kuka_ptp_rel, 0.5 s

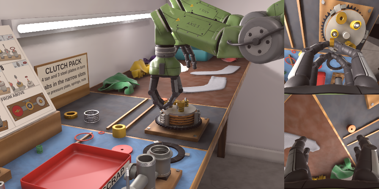R joints 23 -32 81 62 123 144 49, 415 -336 141, 0 0 -100, 63 78 0, 126, tips 18 -74 147, 18 74 146, -18 74 146, -18 -74 147. L joints -33 -24 77 50 46 -128 77, 410 -19 94, 0 0 -100, -100 4 0, 6, tips 18 11 146, 18 -11 146, -18 -7 146, -18 4 146. Torso joints 777. Base. Camera 247 833 391, 25 -92 -29, -96 -26 -1

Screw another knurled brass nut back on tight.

L: PTP_REL {A1 0.42, A2 2.62, A3 -2.85, A4 1.05, A5 1.02, A6 -1.68, A7 -18.52}
L: GRIP(0.0)
